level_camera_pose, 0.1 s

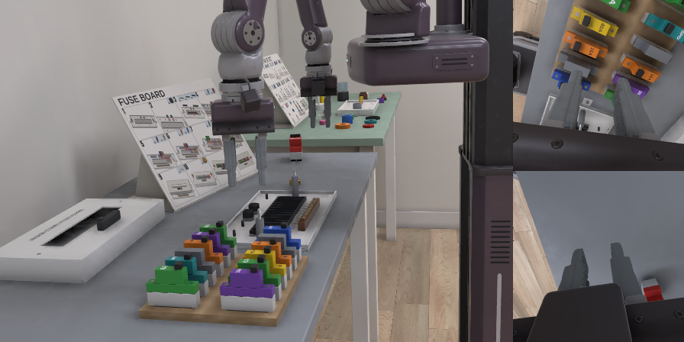R 153 285 1758, 0 100 0, -99 0 17, 28. L -30 246 1028, 0 100 0, -100 0 2, 37. Base. Camera 427, -1 22 97, 100 6 0
R538571689500600500401500517028 L493561507500600500400500502037 B500500500

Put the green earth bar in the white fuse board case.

L492562507 B523457559
